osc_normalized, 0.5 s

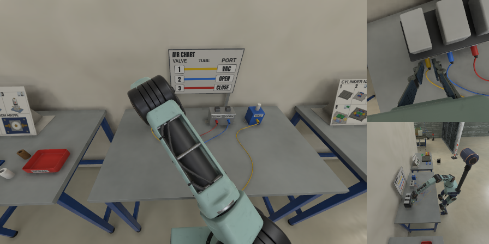R 668 293 70, 33 -1 -95, -1 -100 1, 28. Base. Head -2 43. Camera 3 132 686, 73 -3 -68, -3 -100 0

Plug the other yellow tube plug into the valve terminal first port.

[-0.327, 0.002, 0.399, 0.005, -0.002, 0.000, 0.02, 0.000, 0.000, 0.000, 0.000, 0.000]
